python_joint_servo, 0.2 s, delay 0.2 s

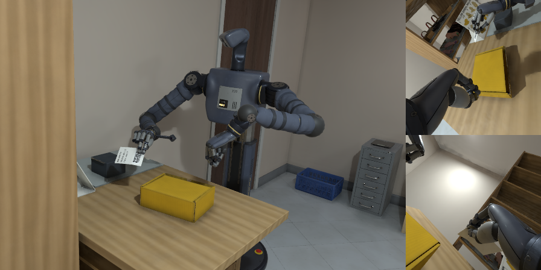R joints 25 43 -43 108 -37 -22 79, 625 -149 197, 79 25 -55, 50 26 83, 0, tips 14 41 124, 23 52 126, 6 52 125, -10 43 55, -22 42 51. L joints 72 45 -67 91 87 -67 -16, 585 162 209, -2 2 -100, -53 84 3, 0, tips 15 -44 123, 24 -49 125, 6 -48 124, -10 -43 56, -22 -42 51. Torso joints 724. Base. Camera 1723 668 661, -86 -43 -27, -46 88 7
right.servo_j([0.435, 0.755, -0.750, 1.882, -0.649, -0.390, 1.385])
right.gripper.move(0.000)
right.move_thumb(0.014, 0.041, 0.124)
right.move_index(0.023, 0.052, 0.126)
right.move_middle(0.006, 0.052, 0.125)
right.move_ring(-0.010, 0.043, 0.055)
right.move_little(-0.022, 0.042, 0.051)
left.servo_j([1.258, 0.786, -1.164, 1.591, 1.521, -1.161, -0.285])
left.gripper.move(0.000)
left.move_thumb(0.015, -0.044, 0.123)
left.move_index(0.024, -0.049, 0.125)
left.move_middle(0.006, -0.048, 0.124)
left.move_ring(-0.010, -0.043, 0.056)
left.move_little(-0.022, -0.042, 0.051)
torso.move(0.724)
base.move(0.000, 0.000, 0.000)

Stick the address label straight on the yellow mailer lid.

right.servo_j([0.576, 0.791, -0.840, 1.738, -0.571, 0.069, 1.418])
right.move_thumb(0.016, 0.053, 0.120)
right.move_index(0.022, 0.046, 0.123)
right.move_middle(0.006, 0.047, 0.122)
right.move_little(-0.021, 0.041, 0.052)
left.servo_j([1.225, 0.758, -1.184, 1.594, 1.477, -1.120, -0.261])
left.move_thumb(0.017, -0.063, 0.114)
left.move_index(0.021, -0.040, 0.121)
left.move_middle(0.005, -0.040, 0.119)
torso.move(0.723)
